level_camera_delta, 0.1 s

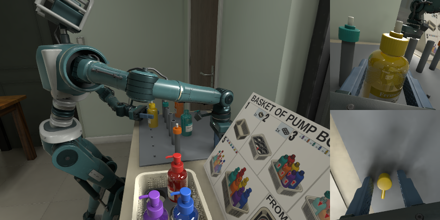R 197 401 649, 0 100 0, -7 0 100, 40. L -70 346 902, 91 0 -41, -41 0 -91, 53. Base. Camera 1241, -1 34 94, 100 4 0

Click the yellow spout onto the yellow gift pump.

R500501500500500500501 L500500500500500500490
